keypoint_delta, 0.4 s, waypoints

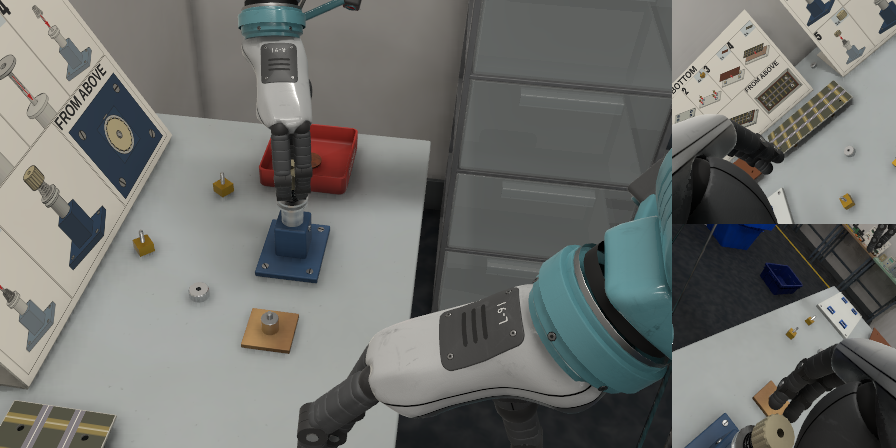R -41 496 638, 0 100 0, 6 0 -100, 39, tips 15 20 124, 24 74 125, 6 74 125. L 56 386 239, 0 100 0, 100 0 -7, 96, tips 15 12 123, 21 -106 124, 4 -106 125. Base. Camera 614, 1 66 75, 100 -1 0

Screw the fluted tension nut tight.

R500498501473501486525500511t500500500i500500499m500501500 L500500500500500500500500500 B500500500
